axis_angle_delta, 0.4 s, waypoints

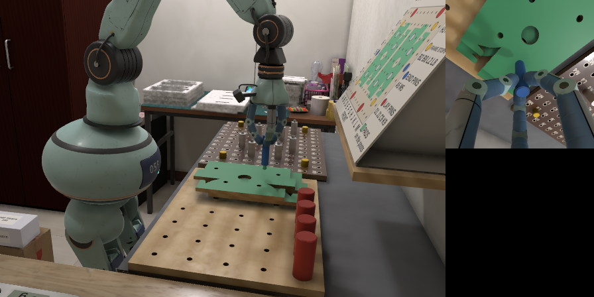R 436 -123 1022, 1 -1 -100, -26 97 -1, 10, tips 0 -10 145, 12 7 146, -13 7 146. Base. Camera 500 -1054 1311, -17 93 -32, 98 19 3

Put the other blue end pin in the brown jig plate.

position: -1.7 13.0 -2.5; rotation: 0.95 0.28 0.11 0.5; gripper: 2.7; thumb: 0.0 2.6 -1.8; index: -3.5 -1.8 -3.1; middle: 3.4 -1.9 -2.9
